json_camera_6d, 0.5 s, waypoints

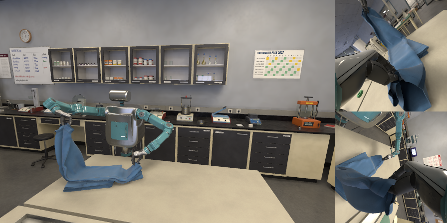R -765 121 1180, 14 96 -24, 96 -7 26, 1, tips 15 36 125, 22 52 126, 5 53 127. L -271 429 1292, -32 94 8, 91 28 31, 0, tips 15 -36 124, 22 -50 125, 7 -49 126. Base. Camera 778, 1 -98 -18
{"right": {"position": [-0.765, 0.121, 1.180], "rotation": [-0.228, 0.266, 0.937, 0.964, -0.075, 0.256], "gripper": 0.001, "thumb": [0.015, 0.036, 0.125], "index": [0.022, 0.052, 0.126], "middle": [0.005, 0.053, 0.127]}, "left": {"position": [-0.271, 0.429, 1.292], "rotation": [-0.269, -0.176, 0.947, 0.908, 0.281, 0.310], "gripper": 0.000, "thumb": [0.015, -0.036, 0.124], "index": [0.022, -0.050, 0.125], "middle": [0.007, -0.049, 0.126]}, "base": [0.000, 0.000, 0.000]}

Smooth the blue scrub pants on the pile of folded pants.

{"right": {"position": [-0.765, 0.120, 1.180], "rotation": [-0.228, 0.267, 0.936, 0.964, -0.075, 0.256], "gripper": 0.000, "thumb": [0.019, 0.069, 0.111], "index": [0.019, 0.031, 0.116], "middle": [0.005, 0.040, 0.120]}, "left": {"position": [-0.303, 0.379, 1.276], "rotation": [-0.258, -0.173, 0.951, 0.923, 0.247, 0.295], "gripper": 0.000, "thumb": [0.019, -0.064, 0.112], "index": [0.019, -0.032, 0.117], "middle": [0.005, -0.037, 0.119]}, "base": [0.000, 0.000, 0.000]}
